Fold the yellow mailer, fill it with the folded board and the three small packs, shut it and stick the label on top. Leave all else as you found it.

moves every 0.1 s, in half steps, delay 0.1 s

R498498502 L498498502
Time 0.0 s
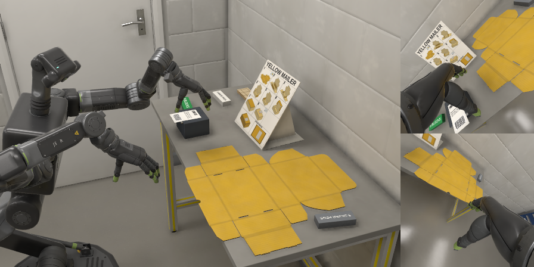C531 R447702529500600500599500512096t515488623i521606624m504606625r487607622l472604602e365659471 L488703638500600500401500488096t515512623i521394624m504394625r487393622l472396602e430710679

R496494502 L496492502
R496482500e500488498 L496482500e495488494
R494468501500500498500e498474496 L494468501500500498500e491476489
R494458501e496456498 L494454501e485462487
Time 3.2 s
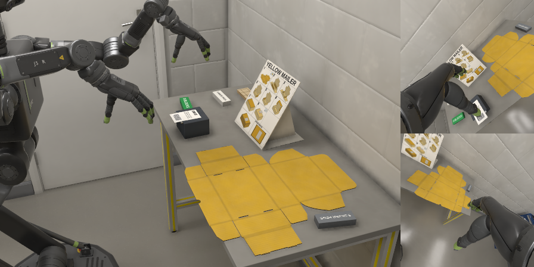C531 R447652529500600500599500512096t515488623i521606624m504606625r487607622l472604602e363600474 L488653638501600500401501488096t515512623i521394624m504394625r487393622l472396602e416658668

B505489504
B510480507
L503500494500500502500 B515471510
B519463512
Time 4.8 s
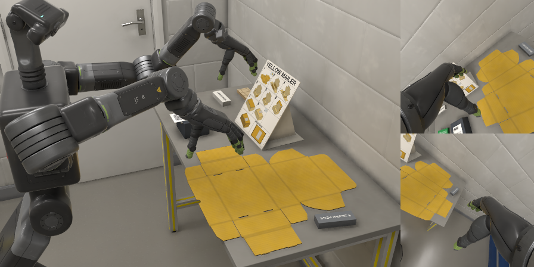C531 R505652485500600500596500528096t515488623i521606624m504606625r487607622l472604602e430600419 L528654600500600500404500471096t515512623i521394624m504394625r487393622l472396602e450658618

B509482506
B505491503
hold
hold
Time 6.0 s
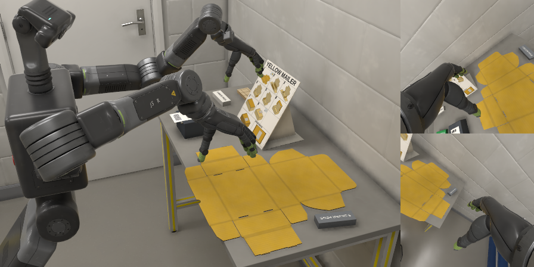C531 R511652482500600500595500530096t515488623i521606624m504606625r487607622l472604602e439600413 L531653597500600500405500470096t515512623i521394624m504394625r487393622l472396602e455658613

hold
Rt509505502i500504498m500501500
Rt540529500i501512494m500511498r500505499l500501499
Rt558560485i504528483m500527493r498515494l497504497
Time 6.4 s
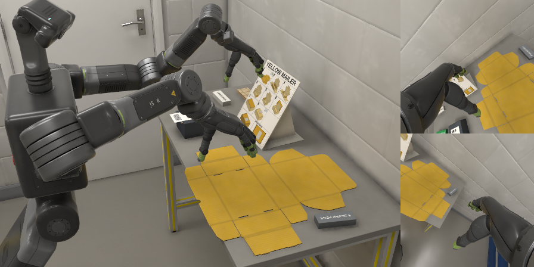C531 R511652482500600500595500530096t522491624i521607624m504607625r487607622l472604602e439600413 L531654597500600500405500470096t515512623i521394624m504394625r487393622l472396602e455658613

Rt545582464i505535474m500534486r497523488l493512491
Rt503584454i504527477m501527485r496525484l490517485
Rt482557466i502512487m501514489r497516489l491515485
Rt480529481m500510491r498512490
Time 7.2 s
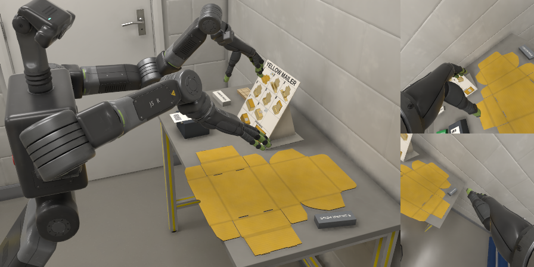C531 R511652482500600500595500530028t556604574i526640601m504653602r482644598l461620589e439600413 L531653597500600500405500470096t515512623i521394624m504394625r487393622l472396602e455658613

R509514493502500498500
R517524488504498496500
R523536486505498491500
R526548481505498491500
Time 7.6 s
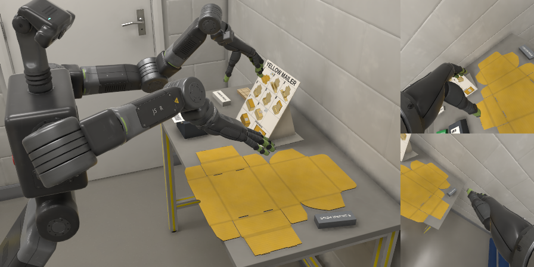C531 R514655480502600502595498530028t556604574i526640601m504653602r482645598l461620589e440603411 L531654597500600500405500470096t515512623i521394624m504394625r487393622l472396602e455658613

R528560479505496491500
R526572481505492489500e512554475
R523588484507490489500
R515598489509488489500e509572471
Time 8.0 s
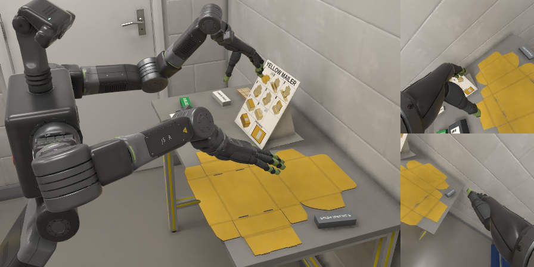C531 R520669476508600506594490534028t556604574i526640601m504653602r482645598l461620589e442612407 L531653597500600500405500470096t515512623i521394624m504394625r487393622l472396602e455658613

R505606493509488489500
R495610494505488489500e504580476
R489612491499490490500
R485608489495492492500e498574484
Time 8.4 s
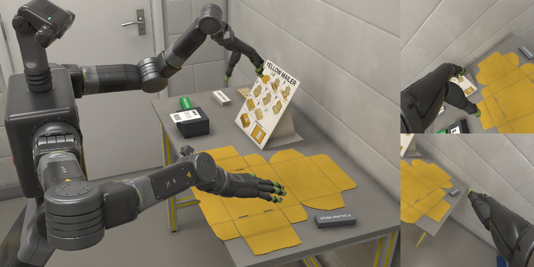C531 R521691474514598512590483541028t556604574i526640601m504653602r482645598l461620588e444627401 L531654597500600500405500470096t515512623i521394624m504394625r487393622l472396602e455658613

R479608494493492493500
R470608499493490493500
R459606510495488492500
R450604519497486492500
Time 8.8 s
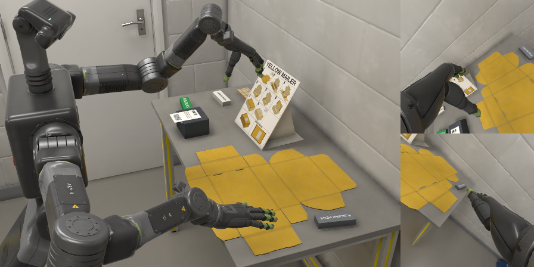C531 R517713473518598509586480547028t556604574i526640601m504653602r482645598l461621588e443644398 L531653597500600500405500470096t515512623i521394624m504394625r487393622l472396602e455658613

R441600530499484492500
R432594541501480492500
R426584547501480492500e474578504
R419576554503480492500
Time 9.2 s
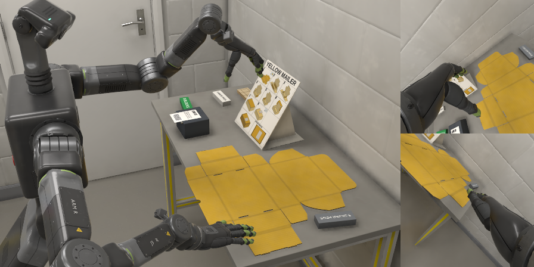C531 R505733479522597511578476557028t556604574i526640601m504653602r482645598l461621588e440659398 L531653597500600500405500470096t515512623i521394624m504394625r487393622l472396602e455658613

R415564560505478491500e473570511
R410558565507478493500e473564511
R412544569509478493500e473558513
R412534569511478493500e469556515
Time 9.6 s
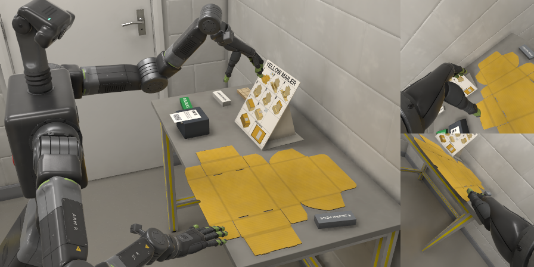C531 R488746492525595519568469567028t556604574i526641601m504653602r482645598l461621588e434674400 L531654597500600500405500470096t515512623i521394624m504394625r487393622l472396602e455658613

R416526564512480495500
R417518562512482495500e469546515
R425510559512484495500
R433504555510484495500e477534516
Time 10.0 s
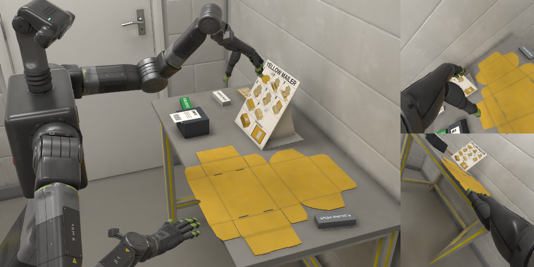C531 R472751504525592529557461572028t556604574i526641601m504653602r482645598l460621588e428685403 L531653597500600500405500470096t515512623i521394624m504394625r487393622l472396602e455658613

R442502546510486495500e481528514
R451498539508490495500
R461498532506492497500e487518509
R470496523506494497500
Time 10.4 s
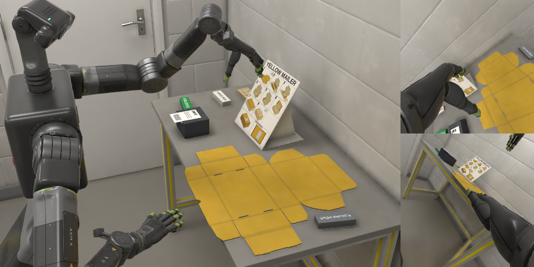C531 R461752513526589537550455574028t556604574i526641601m504653602r482645598l460621588e423691406 L531653597500600500405500470096t515512623i521394624m504394625r487393622l472396602e455658613

R481496516l500502497
hold
hold
hold
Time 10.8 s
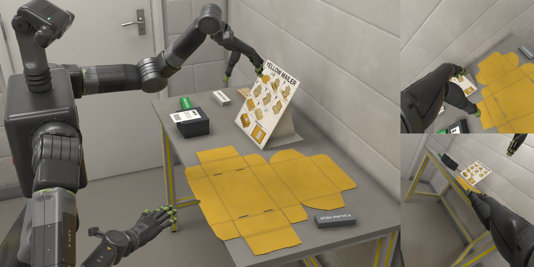C531 R458751516526588539548453574028t556604574i526641601m504653602r482645598l461621588e421693407 L531653597500600500405500470096t515512623i521394624m504394625r487393622l472396602e455658613

hold
hold
hold
R498498502
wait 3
L498506500500502500500
L498516496500506500500e493508513
L495532490500514500500e488516523
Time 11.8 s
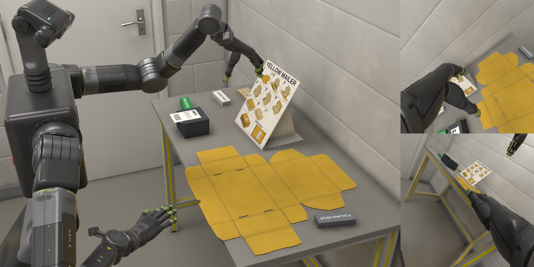C531 R458751516525588539548453574028t556604574i526641600m504653602r482645598l461621588e421693407 L531654597500600500404500471096t515512623i521394624m504394625r487393622l472396602e455658613

L495546484500520500500e483524530
L494564478498528500500e479538530
L494576474498532500500
L493582473500534500500
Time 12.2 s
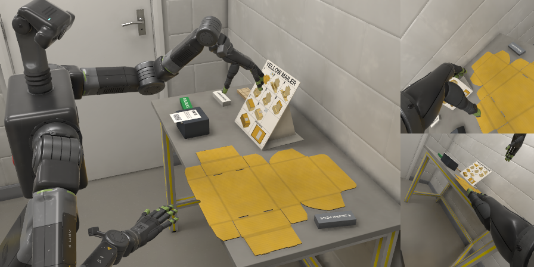C531 R458751516525588539548453574028t556604574i526641600m504653602r482645598l461621588e421693407 L530665593500600500401500486096t515512623i521394624m504394625r487393622l472396602e452662618

L495582472500534500500
L497582472498534500500
L498584474498534500500
L500588476500534498500
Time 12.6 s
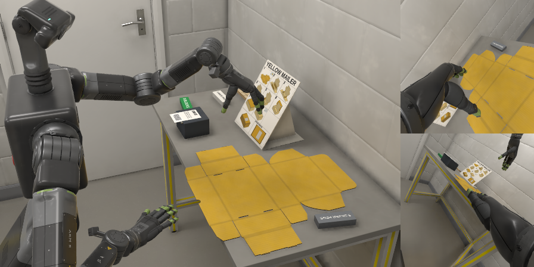C531 R458751516525588539548453574028t556604574i526641600m504653602r482645598l461621588e421693407 L530682587500600500400500510096t515512623i521394624m504394625r487393622l472396602e448674619

L502588476500534498500
L504590476498534500500
L504592476498534500500
L502596476500534500500
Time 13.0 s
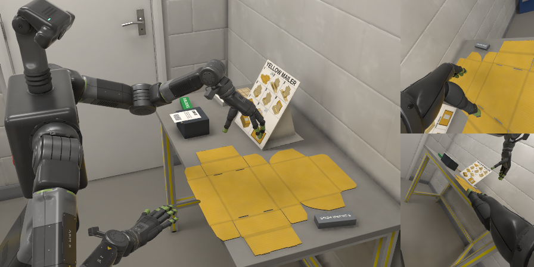C531 R458751516526588539548453574028t556604574i526641600m504653602r482645598l461621588e421693407 L531700581500600500406500533096t515512623i521394624m504394625r487393622l472396602e444683618

L502592476500534500500
L502592474500536500500
L504590474498534498500
L506594475498532498500
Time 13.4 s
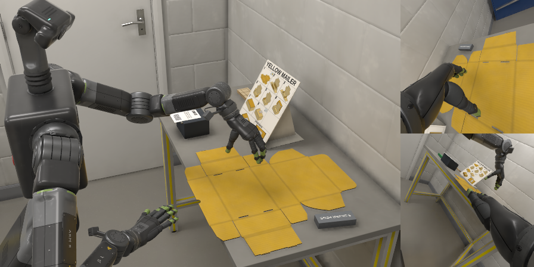C531 R458751516526588539548453574028t556604574i526641600m504653602r482645598l461621587e421693407 L531719576500600500417500555096t515512623i521394624m504394625r487393622l472396602e442690615

L508596479500528500500
L506588479500524500500
L504574482500518498500
L501552488500512498500
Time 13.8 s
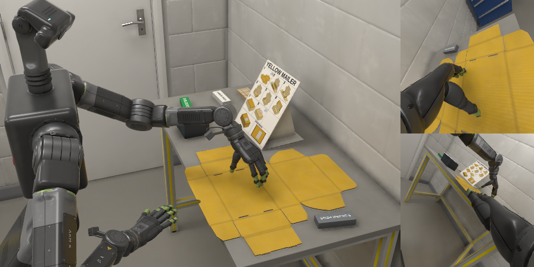C531 R458751516525588539548453574028t556604574i526641600m504653602r482645598l461622587e421693407 L533737571500600500428500570096t515512623i521394624m504394625r487393622l472396602e443693609

L499530494500508498500
L498512498500504500500
hold
hold
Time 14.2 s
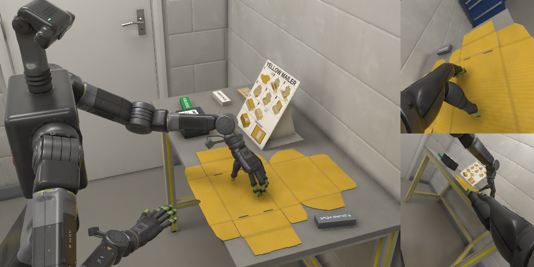C531 R458751516525588539548453574028t556604574i526641600m504653602r482645598l461622587e421693407 L533743569500600500432500573096t515512623i521394624m504394625r487393622l472396602e443695605

L500498502
hold
Rl500500499 L500500502
L500502502
L502506502
Rl500501499 L502506502
